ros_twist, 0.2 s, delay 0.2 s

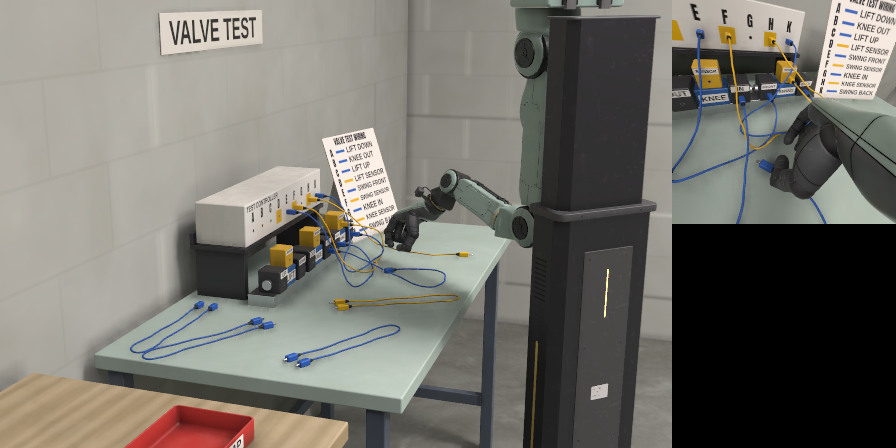R 530 153 60, -5 42 -90, 99 11 0, 11, tips 23 35 129, 23 78 131, 8 53 89, -13 49 80. Base. Camera -1643 1250 748, 89 -38 -24, -39 -92 -1

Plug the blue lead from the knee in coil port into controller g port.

twist: {linear: {x: -0.016, y: -0.001, z: -0.060}, angular: {x: 0.01, y: -0.02, z: 0.19}}
gripper: {position: 0.011}
thumb: {thumb_x: 0.000, thumb_y: 0.000, thumb_z: 0.000}
index: {index_x: 0.000, index_y: 0.000, index_z: 0.000}
middle: {middle_x: 0.000, middle_y: 0.000, middle_z: 0.000}
ring: {ring_x: 0.000, ring_y: 0.000, ring_z: 0.000}
cmd_vel: {linear: {x: 0.000, y: 0.000}, angular: {z: 0.00}}
